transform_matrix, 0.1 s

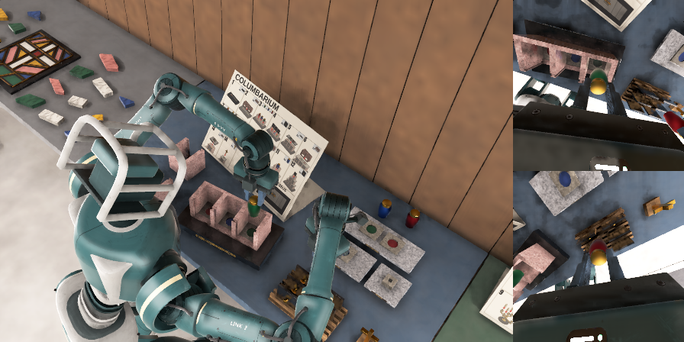R 404 -311 207, -1 0 -100, -2 -100 0, 28. L 371 -60 202, 0 0 -100, 43 -90 0, 28. Base. Camera -144 -752 1308, 39 53 -75, 83 -56 4
right matrix: 1.000 -0.016 -0.005 0.404 -0.016 -1.000 -0.004 -0.311 -0.005 0.004 -1.000 0.207; gripper: 0.028
left matrix: 0.902 0.432 0.003 0.371 0.432 -0.902 -0.004 -0.060 0.001 0.004 -1.000 0.202; gripper: 0.028
base: 0.000 0.000 0.000

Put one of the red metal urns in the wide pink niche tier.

right matrix: 1.000 -0.016 -0.005 0.403 -0.016 -1.000 -0.004 -0.311 -0.005 0.004 -1.000 0.208; gripper: 0.022
left matrix: 0.902 0.432 0.002 0.372 0.432 -0.902 -0.003 -0.060 0.000 0.004 -1.000 0.200; gripper: 0.021
